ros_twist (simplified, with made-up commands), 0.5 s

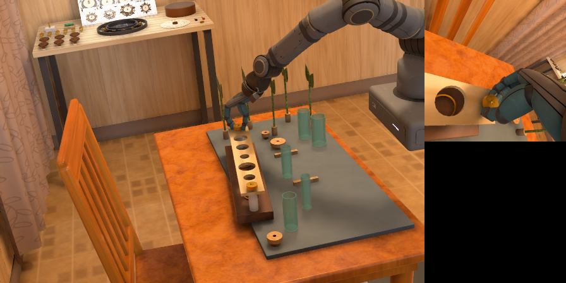R 562 -121 110, 0 1 -100, 80 -60 0, 21, tips 13 22 104, 17 55 105, 3 55 105. Base. Camera 752 1483 845, -6 -90 -43, -99 12 -11

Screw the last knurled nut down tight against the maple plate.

twist: {linear: {x: 0.003, y: 0.002, z: 0.003}, angular: {x: 0.00, y: -0.02, z: -0.58}}
gripper: {position: 0.006}
thumb: {thumb_x: 0.000, thumb_y: 0.000, thumb_z: 0.000}
index: {index_x: 0.000, index_y: 0.000, index_z: 0.000}
middle: {middle_x: 0.000, middle_y: 0.000, middle_z: 0.000}
cmd_vel: {linear: {x: 0.000, y: 0.000}, angular: {z: 0.000}}
